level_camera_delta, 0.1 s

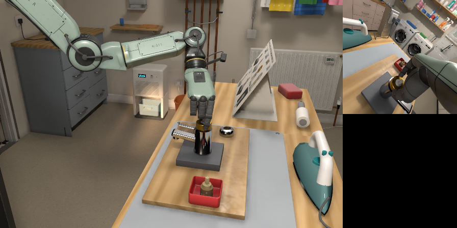R 104 454 927, 1 100 0, 7 0 -100, 26, tips 19 25 149, 19 87 150, 8 54 76, -13 51 67. Base. Camera 607, 0 42 91, 100 0 0

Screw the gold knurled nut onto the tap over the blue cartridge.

R499503500500535501485t501516497i502483497m500500500r500500500 B500500500
